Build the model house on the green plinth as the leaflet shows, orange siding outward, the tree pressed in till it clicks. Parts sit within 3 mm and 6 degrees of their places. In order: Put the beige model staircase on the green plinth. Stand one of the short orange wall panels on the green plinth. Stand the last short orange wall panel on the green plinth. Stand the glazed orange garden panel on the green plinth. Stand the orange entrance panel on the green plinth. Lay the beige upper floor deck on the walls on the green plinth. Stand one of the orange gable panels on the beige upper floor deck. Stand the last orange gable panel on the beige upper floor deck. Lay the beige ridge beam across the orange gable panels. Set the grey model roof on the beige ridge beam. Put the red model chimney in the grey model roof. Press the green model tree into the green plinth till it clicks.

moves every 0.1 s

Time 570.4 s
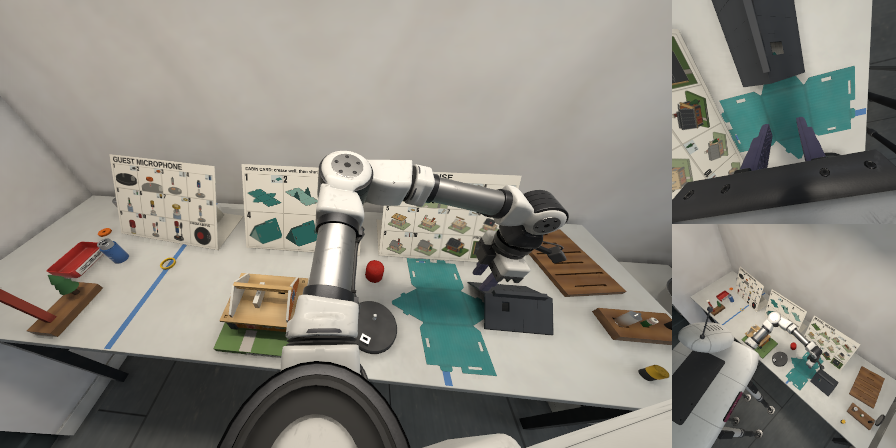C544 R595627327499600499492499400035e506557333

R560503503
R559503503
R556503503
R549506503
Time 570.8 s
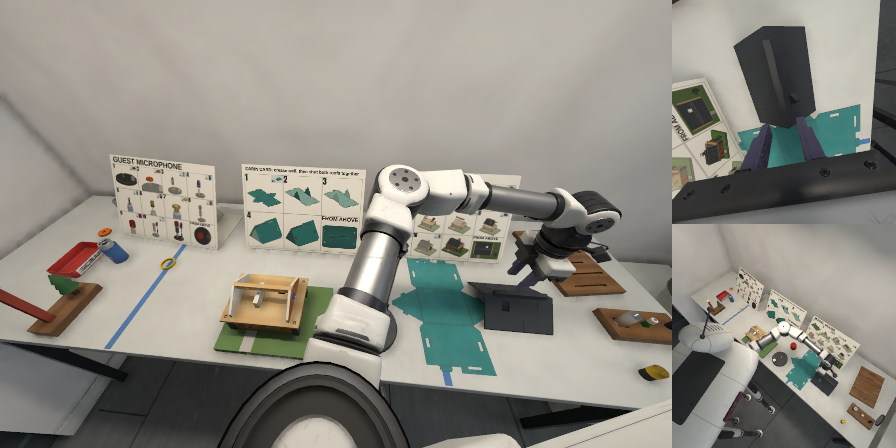C544 R618628328499600499492499400035e529562328

R531513502
R514518502501500499500
R502514502
hold
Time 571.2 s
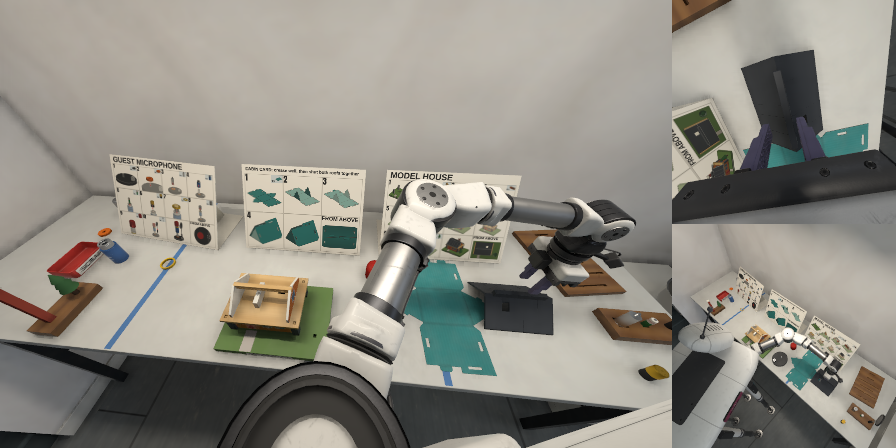C544 R627633328499600500492500400035e537566325

hold
R500500501
hold
R500504499
